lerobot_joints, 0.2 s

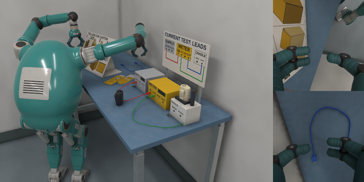R joints 112 99 -75 80 103 -95 -112, 518 -506 99, -1 1 -100, -51 86 1, 30, tips 0 -24 129, 12 23 130, -12 23 130. L joints 139 41 -67 104 115 -99 55, 384 -30 187, 0 0 -100, -73 68 0, 29, tips 0 24 129, 12 -23 131, -12 -23 131. Torso joints 329. Base. Camera -1303 -711 668, 89 11 -43, 13 -99 1
{"right_j1.pos": 112.0, "right_j2.pos": 98.6, "right_j3.pos": -74.9, "right_j4.pos": 80.0, "right_j5.pos": 102.9, "right_j6.pos": -95.3, "right_j7.pos": -111.8, "right_grip.pos": 23, "right_thumb_x.pos": 0.0, "right_thumb_y.pos": -23.9, "right_thumb_z.pos": 129.1, "right_index_x.pos": 11.5, "right_index_y.pos": 22.7, "right_index_z.pos": 130.2, "right_middle_x.pos": -11.5, "right_middle_y.pos": 22.7, "right_middle_z.pos": 130.2, "left_j1.pos": 139.3, "left_j2.pos": 41.2, "left_j3.pos": -66.9, "left_j4.pos": 104.0, "left_j5.pos": 114.5, "left_j6.pos": -99.2, "left_j7.pos": 54.7, "left_grip.pos": 23, "left_thumb_x.pos": 0.0, "left_thumb_y.pos": 23.5, "left_thumb_z.pos": 129.3, "left_index_x.pos": 11.5, "left_index_y.pos": -22.5, "left_index_z.pos": 130.9, "left_middle_x.pos": -11.5, "left_middle_y.pos": -22.6, "left_middle_z.pos": 130.7, "t1.pos": 329.3, "forward.pos": 0.0, "left.pos": 0.0, "turn_left.pos": 0.0}

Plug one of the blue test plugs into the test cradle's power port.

{"right_j1.pos": 111.0, "right_j2.pos": 89.6, "right_j3.pos": -74.9, "right_j4.pos": 71.4, "right_j5.pos": 100.1, "right_j6.pos": -93.5, "right_j7.pos": -113.2, "right_grip.pos": 24, "right_thumb_x.pos": 0.0, "right_thumb_y.pos": -24.5, "right_thumb_z.pos": 129.6, "right_index_x.pos": 11.5, "right_index_y.pos": 22.9, "right_index_z.pos": 130.1, "right_middle_x.pos": -11.5, "right_middle_y.pos": 22.9, "right_middle_z.pos": 130.1, "left_j1.pos": 139.2, "left_j2.pos": 41.2, "left_j3.pos": -66.9, "left_j4.pos": 103.9, "left_j5.pos": 114.6, "left_j6.pos": -99.2, "left_j7.pos": 54.6, "left_grip.pos": 23, "left_thumb_x.pos": 0.0, "left_thumb_y.pos": 24.2, "left_thumb_z.pos": 130.2, "left_index_x.pos": 11.5, "left_index_y.pos": -22.7, "left_index_z.pos": 131.0, "left_middle_x.pos": -11.5, "left_middle_y.pos": -22.5, "left_middle_z.pos": 130.8, "t1.pos": 329.3, "forward.pos": -0.1, "left.pos": 0.0, "turn_left.pos": 0.0}
